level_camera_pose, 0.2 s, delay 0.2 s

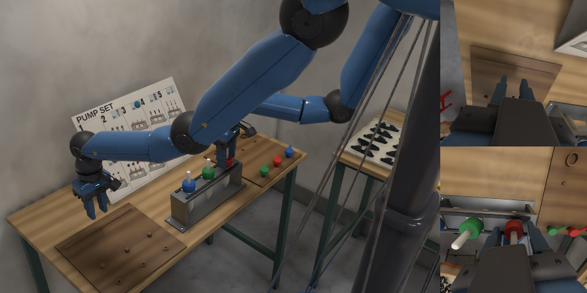R 39 780 1106, 1 100 -1, 44 1 90, 58. L -329 822 896, 0 100 0, 66 0 76, 30. Base. Camera 1710, 1 55 83, 100 -2 0
R510695526501600499544501590058 L418706474500600500566500576030 B500500500

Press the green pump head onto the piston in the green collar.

R510688527501600499528501596058
